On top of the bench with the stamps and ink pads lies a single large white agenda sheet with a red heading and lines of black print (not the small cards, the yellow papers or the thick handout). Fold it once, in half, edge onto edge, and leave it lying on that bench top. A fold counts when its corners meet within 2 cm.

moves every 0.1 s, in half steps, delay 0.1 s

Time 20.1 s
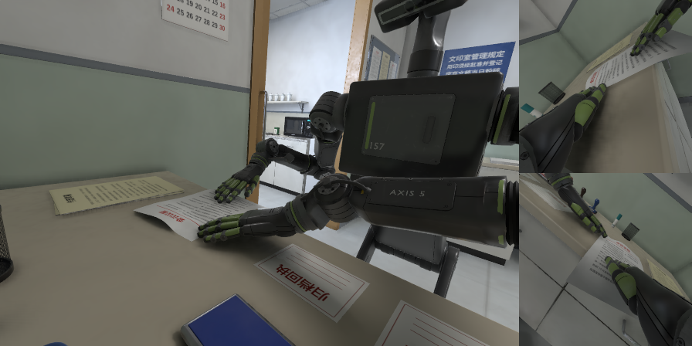C513 R490564416491597479444478420029t556604575i526643598m504653603r482645598l460623585e567543485 L494565351471595509592530475029t556396575i527356597m504347602r482357599l460377586e583510288

R507504497503504497500m500492508 L477504488501516493500r501501501
R505504498 L478504490499516494500
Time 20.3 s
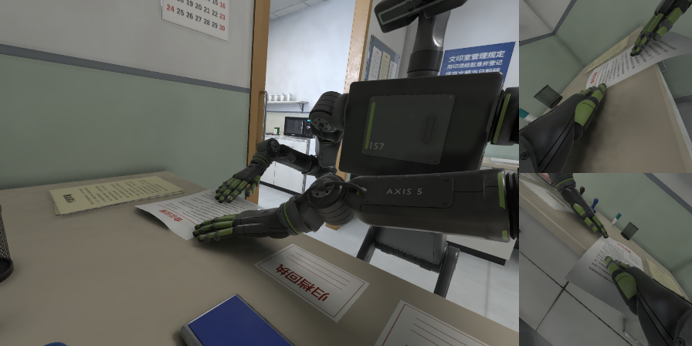C513 R491564416491597479443478421029t556604575i526643598m504653603r482645598l460623585e568543484 L492565350472595511590530469029t556396575i527356597m505347603r482357599l460377586e582507288

R504506500503502497500 L479504492499514494500m498505506
Rm500493507 L482504493499512494500r501500500
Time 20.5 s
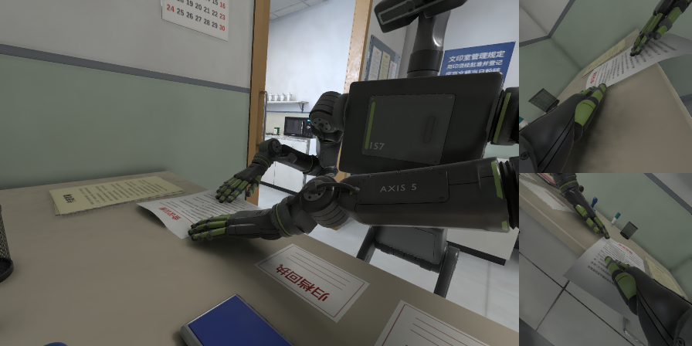C513 R492564416490597479442478422029t556604575i526643598m504653603r482645598l460623585e569543484 L490565350473595512588530464029t556396575i527356597m505347603r482357599l460377586e580503288

L489502496499508494500
L497502497m499505505r501500500
